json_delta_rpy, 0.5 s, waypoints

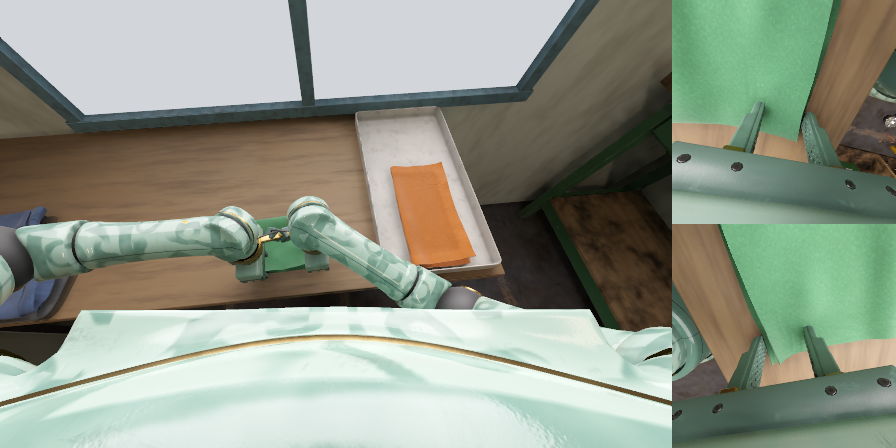R 315 44 795, 5 1 -100, 99 13 5, 44. L 293 178 794, 4 0 -100, -99 -13 -4, 44. Base. Head 0 64. Camera 116 0 1386, 44 0 -90, 0 -100 0

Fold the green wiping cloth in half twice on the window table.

{"right": {"position": {"x": 7.1, "y": 0.3, "z": -2.5}, "rotation": {"roll": 0.4, "pitch": -2.4, "yaw": -0.4}, "grip": 0.22}, "left": {"position": {"x": 7.6, "y": 1.5, "z": -2.1}, "rotation": {"roll": -0.7, "pitch": 0.5, "yaw": 0.1}, "grip": 0.24}}
